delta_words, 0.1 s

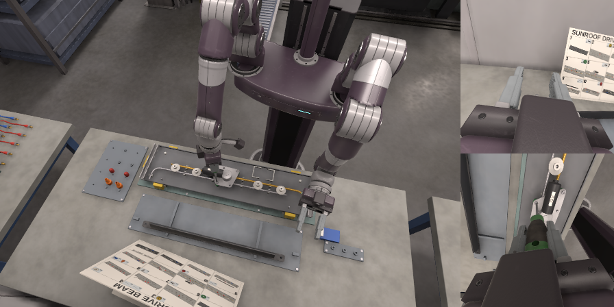R -75 799 423, 0 100 1, -16 -1 99, 31. L 212 796 190, -38 7 -92, -93 0 38, 45. Base. Camera 1015, -2 87 50, 100 2 0

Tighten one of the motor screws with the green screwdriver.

R near 1 ccw 26 close 31 L right 0 B500500500
